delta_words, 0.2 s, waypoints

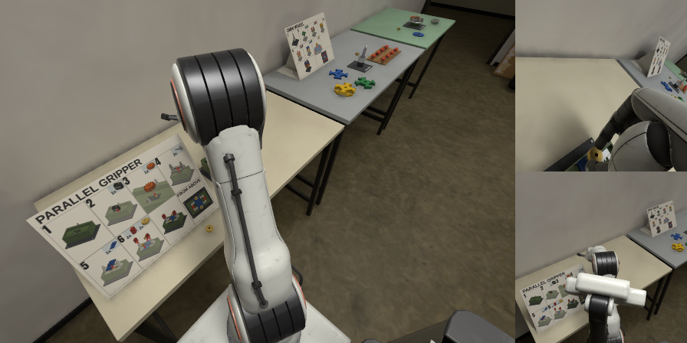R -166 645 730, 0 100 4, 23 -4 97, 9, tips 22 44 176, 22 84 178, 10 64 89, -15 61 79, -31 60 72. Base. Camera 756, 0 74 67, 100 0 0

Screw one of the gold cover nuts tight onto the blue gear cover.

R left 1 down 4 near 1 close 9t501512497i502490497m500499500r500501500l501500500 B500500500
